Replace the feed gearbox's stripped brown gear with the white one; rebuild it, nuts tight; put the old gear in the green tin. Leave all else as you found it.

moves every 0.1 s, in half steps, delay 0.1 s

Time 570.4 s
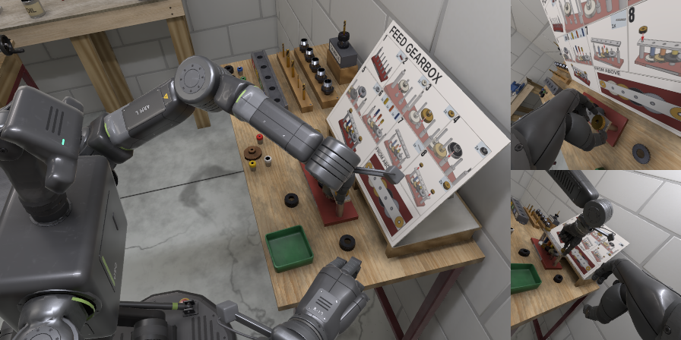C548 R525654319529586541554450568051t515514624i523579626m506579625r490540566l479539559e454650224 L539667383500600499471499404023t515479624i515427625m507457574r490460566l479461560e469610409

L498498502t499495500i500505500
L498498502500502500500
Lt500495500i500505500
L498498502500504500500t500495500i500505500
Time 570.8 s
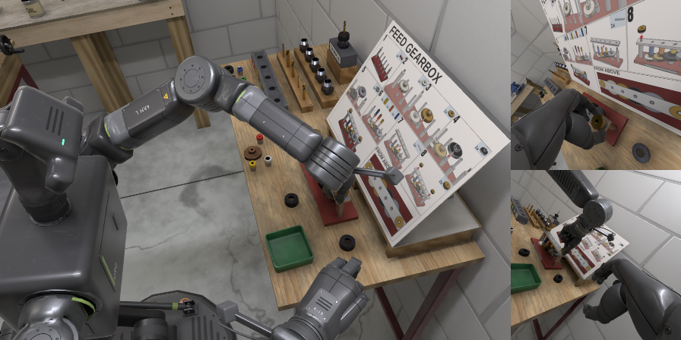C548 R525654319529586541554450568051t515514624i523579626m506579625r490540566l479539559e454650224 L539667383500600499470499405017t515475624i515431625m507457574r490460566l479461560e469610409

L498498502500508500500t500496500i500501500
L496496502500514500500t500498500
L496496502500528500500t501495499i501507499l500500499
L496498502498544500500t501490497i502513497m500500497r500500497l501500497
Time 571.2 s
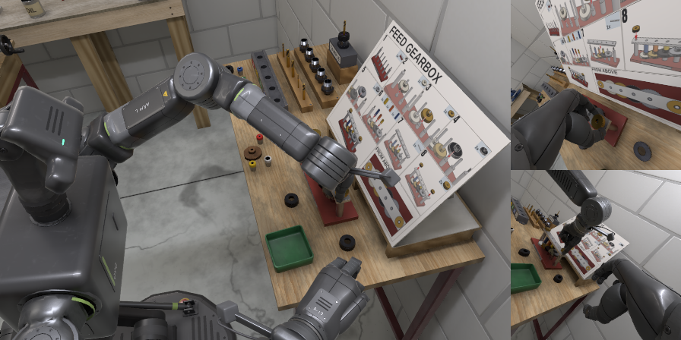C548 R525654319529586541554450568051t515514624i523579626m506579625r490540566l479539559e454650224 L539667383500600499465499406014t515473625i515431626m507457574r490460566l479461560e468609410

L496498502498562498500t500486496i502517495
L496498502500576498500m500500497r500500497l501499497e480486570
L496498502500584500500t500486496m500500497r500500497l501500498e478492574
L496498500500588500500m500500497r500500497l500500498e478504580
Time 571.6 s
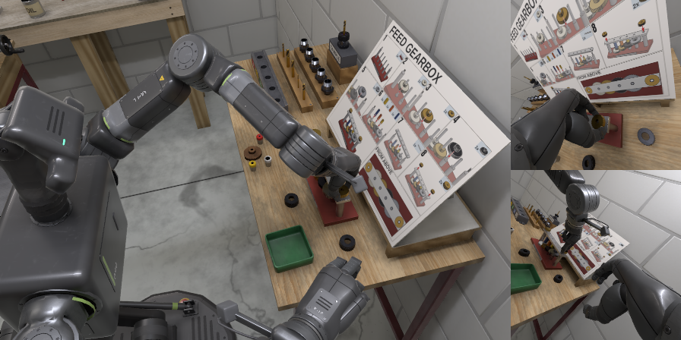C548 R525654319529586541554450568051t515514624i523579626m506579625r490540566l479539559e454651224 L539667382500600499429499430012t516472624i515434625m507456571r490460563l479461557e465606422

L496498500498590500500m500500497r500500497l500500498e481518584
L496498502498592500500e484530580
L498498502498592500500m500500497r500499497l500499498e488540571
L498500502498590500500e493550561
